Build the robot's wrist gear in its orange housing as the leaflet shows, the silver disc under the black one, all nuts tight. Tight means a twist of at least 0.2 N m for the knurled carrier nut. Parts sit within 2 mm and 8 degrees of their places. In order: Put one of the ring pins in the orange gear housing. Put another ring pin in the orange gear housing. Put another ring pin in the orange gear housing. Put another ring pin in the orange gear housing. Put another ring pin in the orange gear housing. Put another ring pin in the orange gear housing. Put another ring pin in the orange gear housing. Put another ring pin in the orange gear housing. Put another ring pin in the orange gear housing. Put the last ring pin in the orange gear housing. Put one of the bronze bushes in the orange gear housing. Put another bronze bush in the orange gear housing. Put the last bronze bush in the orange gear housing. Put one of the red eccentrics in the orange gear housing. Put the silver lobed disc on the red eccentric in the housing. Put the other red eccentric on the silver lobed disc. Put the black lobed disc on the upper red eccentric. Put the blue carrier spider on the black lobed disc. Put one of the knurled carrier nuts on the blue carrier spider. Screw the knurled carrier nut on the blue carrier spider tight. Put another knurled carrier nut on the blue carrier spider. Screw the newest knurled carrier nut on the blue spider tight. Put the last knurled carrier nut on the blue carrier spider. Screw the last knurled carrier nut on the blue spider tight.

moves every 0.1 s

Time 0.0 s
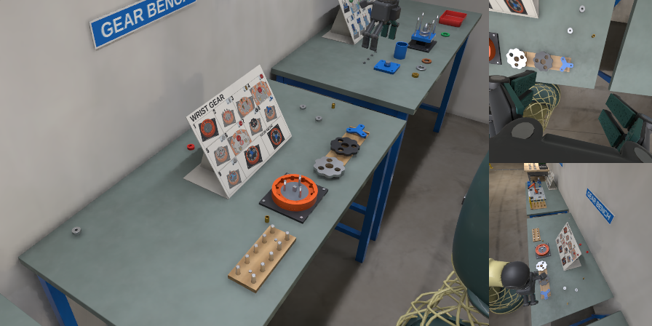C538 R617668621500600500568500573112e695572537

hold
B500500504
B500500515
B500500529
R497500499 B500500543
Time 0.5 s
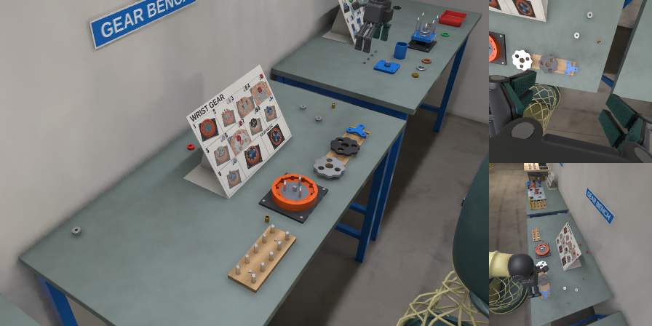C538 R607668616500600500564500577112e692572537

B500500555
R498500498 B500500564
B500500569
B500500573
B500500572
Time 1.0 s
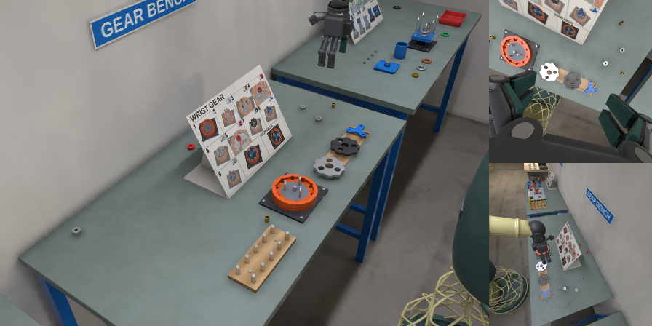C538 R569668588500600500542500591112e672572534

B500500569
B500500562
B500500552
B500500540
R501499501 B500500526
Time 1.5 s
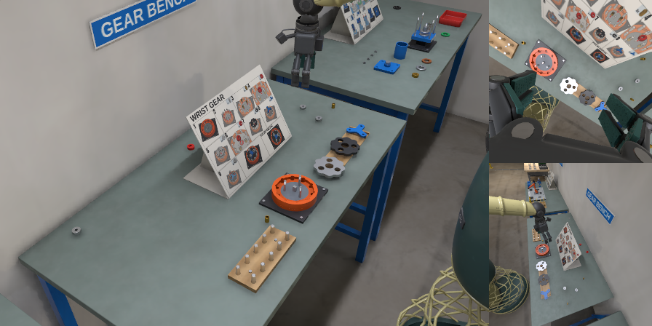C538 R546668560500600500524500597112e655572527

R502499502 B500500511
hold
hold
R500500500
hold
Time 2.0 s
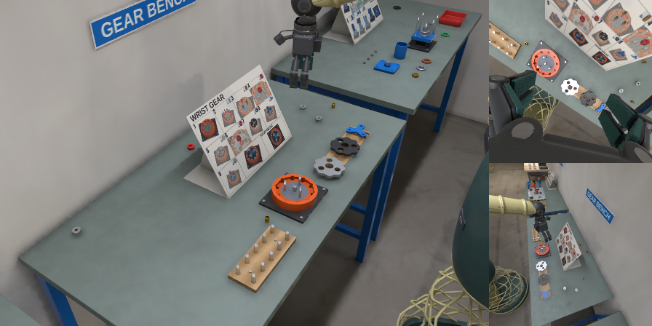C538 R545668559500600500523500597112e654572526

hold
R500504496500501500500
R498509491500502500500
R496517483500504500500
R495525477500507500500
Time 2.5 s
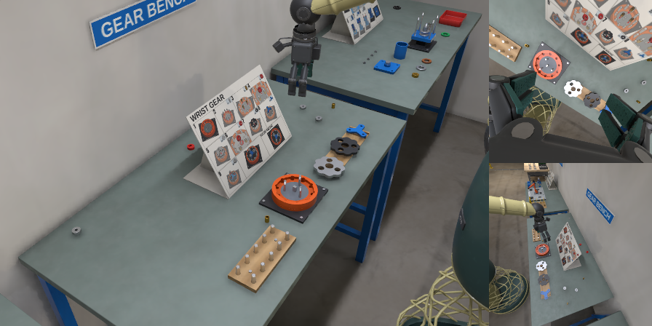C538 R544674554500600500527500596112e653572524

R495530474500508500500
R495530473500507500500
R495530473500507500500
R495530473500508500500
R495530473500508500500
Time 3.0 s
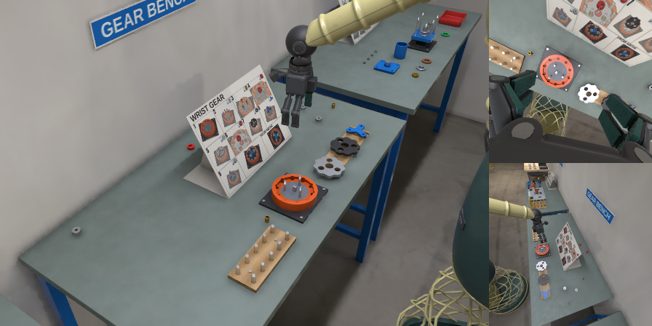C538 R541691540501600500541499591112e644575512

R494530473500507501500
R495530473500507501500
R495529474500508500500
R496525477499507500500
R497520481499505500500
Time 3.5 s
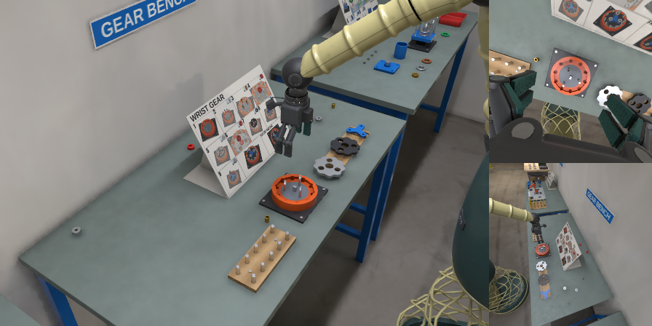C538 R538706526501600500554500584112e635579502

R498513488500503500500
R499507492500502501500
R500503496
R500501499
hold
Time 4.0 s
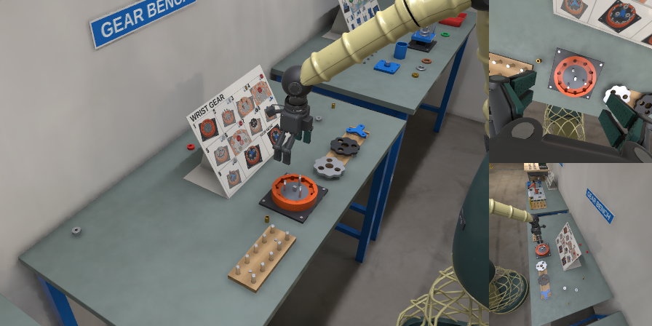C538 R538709523500600500556500583112e632581499

hold
R500499500
hold
hold
R500499499
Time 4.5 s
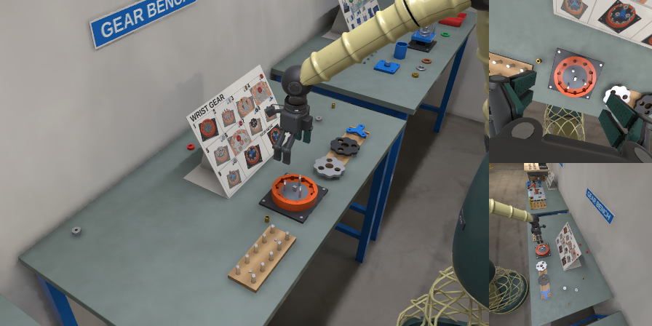C538 R538709523500600500556500583112e632581499

hold
hold
hold
R498502496500500500495
R496505490500500500480e495502504
R493511480e492503511
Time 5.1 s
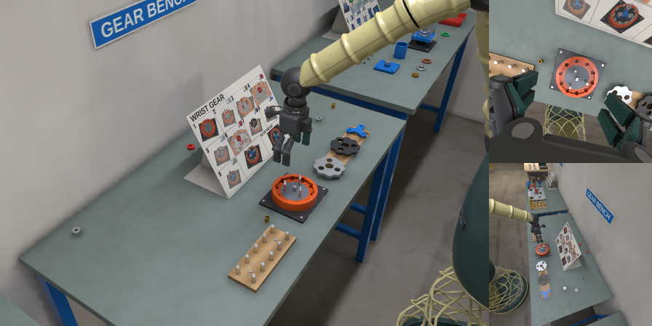C538 R537710521500600500556500583101e632581500

R490515473500500500475e488506505
R488518469e485509497
R487519465500500500479e483510500
R486519465e482510502
R486518468499500500479e482511503
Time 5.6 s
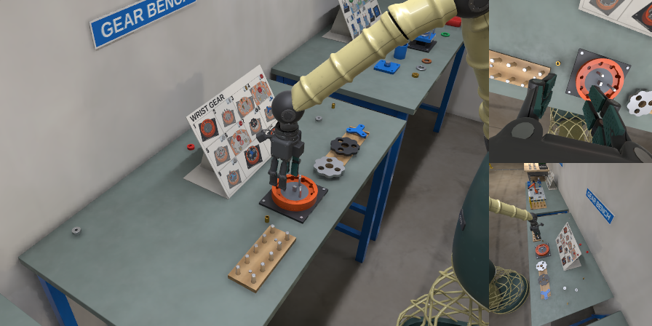C538 R530719504500600501556499583060e623586501

R487518467e482512502
R487518467500500501481e481513503
R487520468
R489523472500500500496e479515495
R493525481
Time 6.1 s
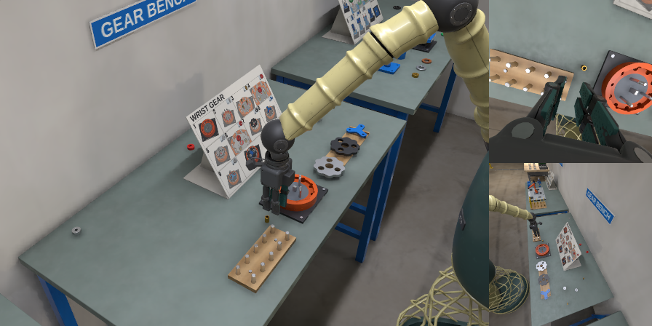C538 R523730487501600501556499583028e612593499

R497524493
R500518498499500501500
R500510499
R501504499
R500501500
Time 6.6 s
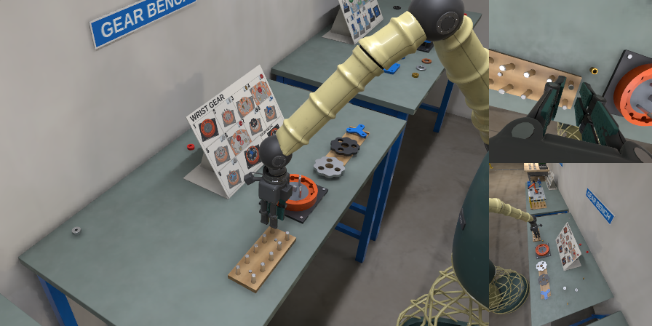C538 R522739485500600500556500583028e608597498

hold
R500500501
hold
hold
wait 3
R500502500
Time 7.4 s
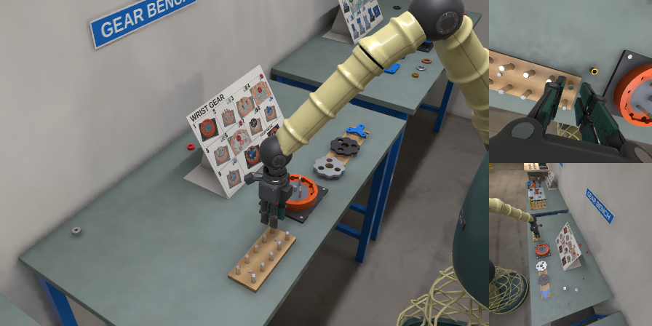C538 R522739485500600500556500583028e608597499

R500504500500501500503
R500508500500501500503
R501511500500500500493
R501513500
R500513500
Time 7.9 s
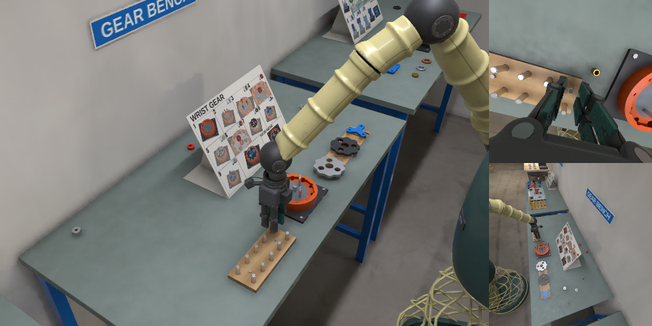C538 R522744485500600500556500583024e605599498

R500512500
R500509500
R500505500
R500503500500500500503
R500502500
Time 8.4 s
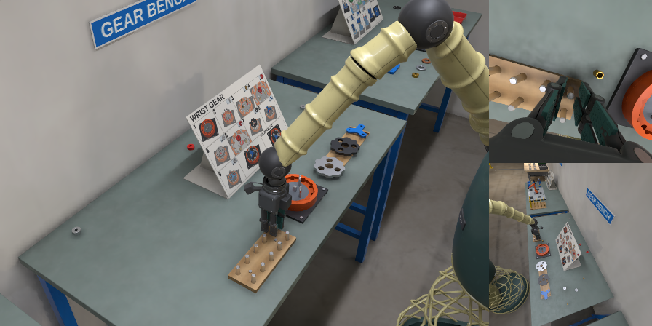C538 R522748485500600500556500583027e603602498

R500501500500500500496
R500500500500500500473
hold
hold
hold
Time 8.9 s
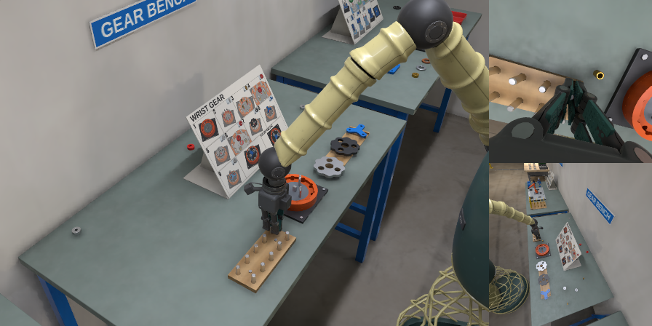C538 R522748485500600500556500583004e603602498

hold
hold
R501494500
R501486500
R501473500
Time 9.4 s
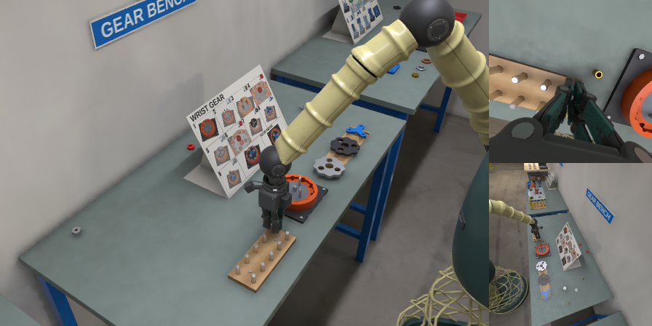C538 R522746485500600500556500583004e604600498

R502464503
R506468515
R511477527
R514489536
R516497539
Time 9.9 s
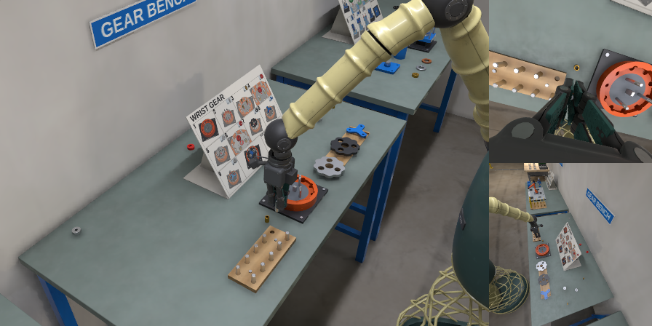C538 R527732496500600500556500583003e614592505

R517501539e509493527
R516501538
R513506531
R508512521
R503513509
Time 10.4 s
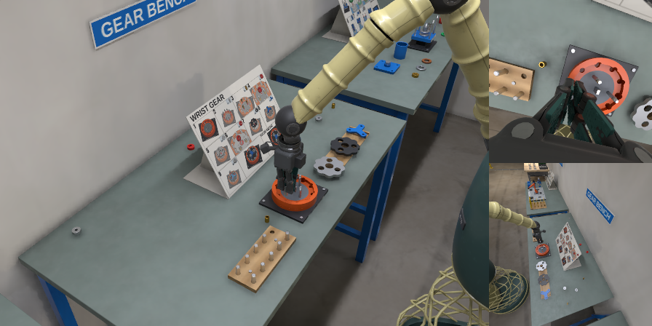C538 R534735513500600499556501583003e617589517

R501510502
hold
hold
hold
hold
R500501500
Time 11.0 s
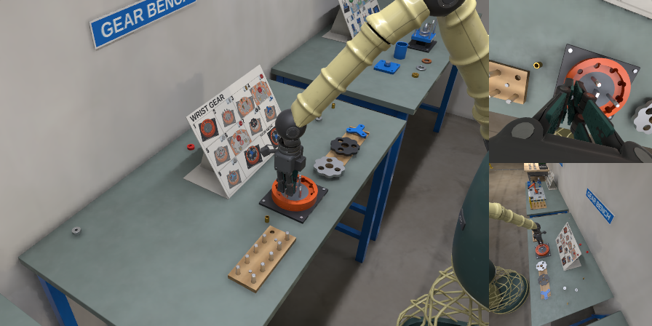C538 R534737514500600500556500583003e615590517

R499502500
R498503499
R499504499
R500505499
R500505500
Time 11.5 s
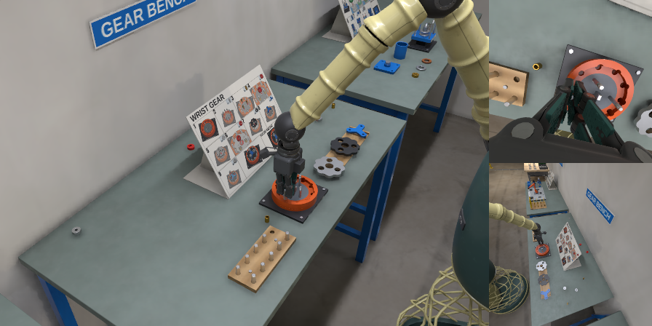C538 R534739514500600500556500583003e614592517

R500505500
R500506500
R499500500
hold
hold
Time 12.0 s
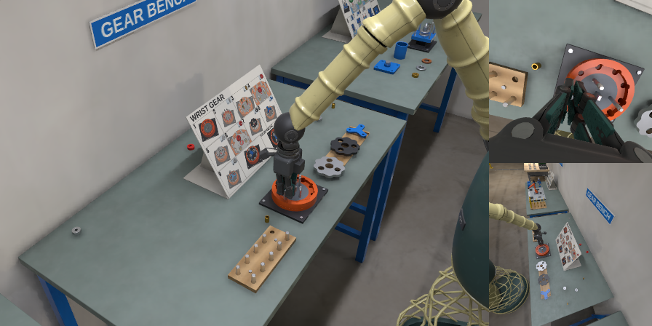C538 R534740514501600500556500583003e613592517

hold
R499499499
hold
R500500499
R500502499
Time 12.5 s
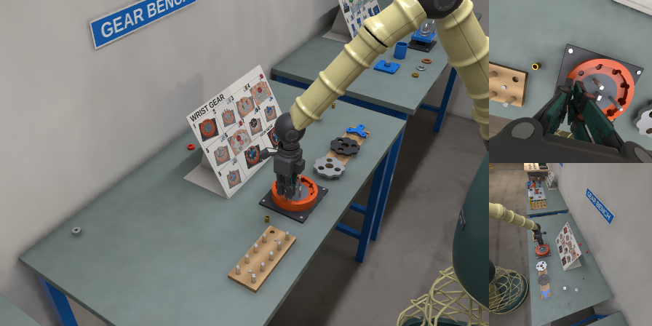C538 R534740514500600500556500583003e613592517

R500504499
R500505499
R500505499
R500505499
R500505500
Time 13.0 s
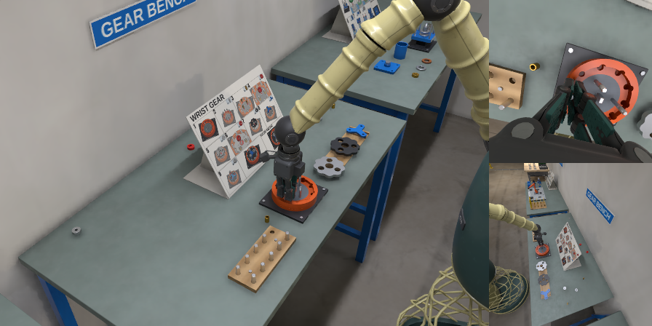C538 R534743514500600500556500583003e612593517

R500505500
R500504500
R500502499
hold
hold
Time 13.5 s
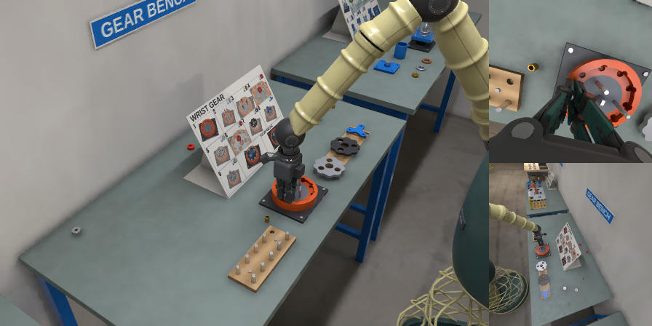C538 R534744514500600500556500583003e611594517

R500500499500500500514
R500500500500500500508
hold
R500500500
hold
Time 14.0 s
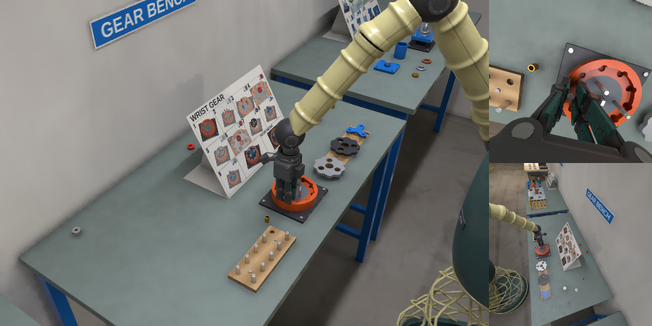C538 R534744514500600500556500583014e611594517

hold
R500494500
R500487500
R501474498
R500467493500500500505
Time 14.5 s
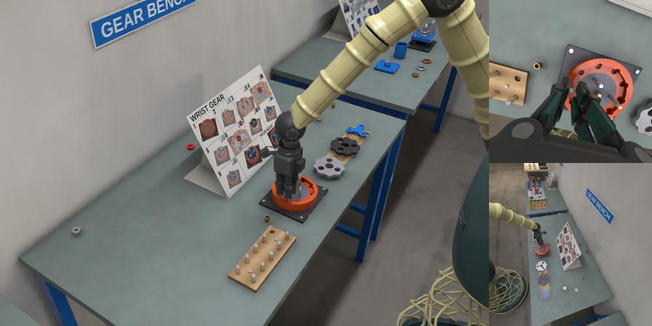C538 R534736513500600500556500583014e615591516

R500475479
R499490465500500500503
R498501457
R498503455
R499504456
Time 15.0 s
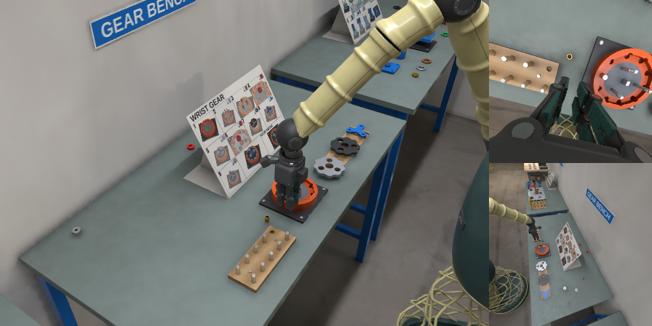C538 R533733493500600501556500583018e618589504

R499506458500500500503e495506479
R499515463e488510491
R499523470
R499527483e482514497
R500526494e482513507
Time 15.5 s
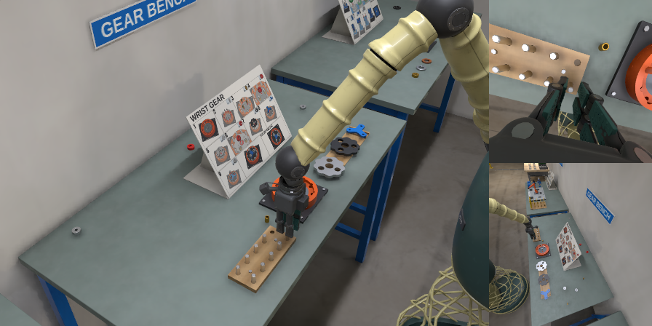C538 R533743478500600501556499583021e611595497

R500520500
R500512501e491506510
hold
R500501500
hold
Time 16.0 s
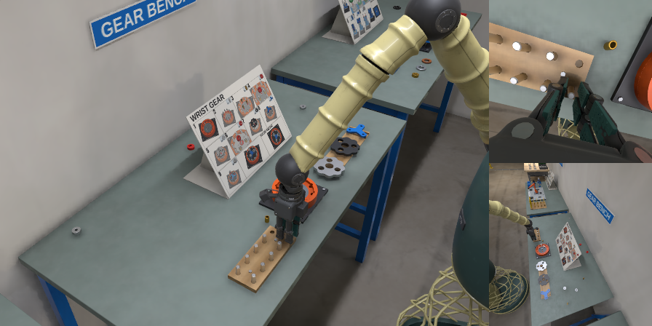C538 R533748478500600500556500583021e607598500

R500500500500500500479
hold
hold
hold
hold
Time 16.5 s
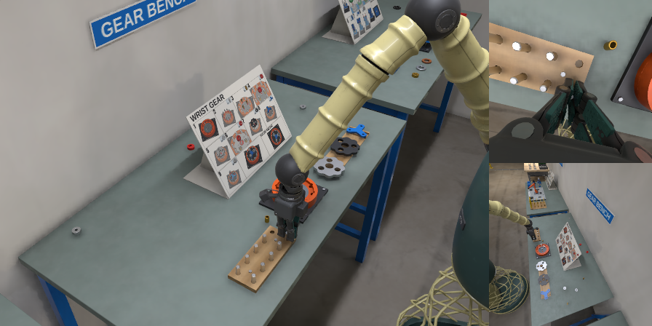C538 R533748478500600500556500583004e607598500

hold
R500494500
R500486500
R500473500
R500463501
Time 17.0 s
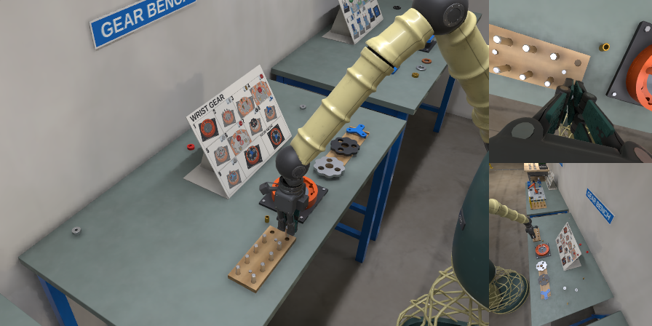C538 R533740478500600501556500583003e610595501

R502461508
R505466517
R508480529
R511492539
R513499543
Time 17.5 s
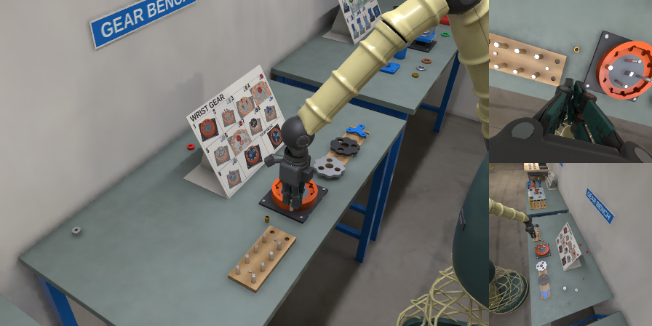C538 R537728492500600500556500583003e621587510

R513498543
R513497544
R513497544e512495531
R513498543
R513498544
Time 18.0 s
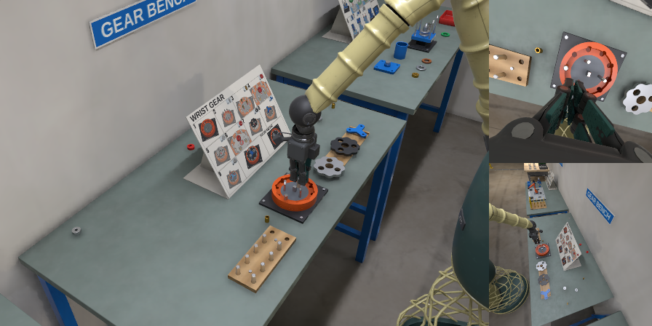C538 R544727516500600500556500583003e627584527

R513498542
R512499541
R511505540
R510512535
R506520521
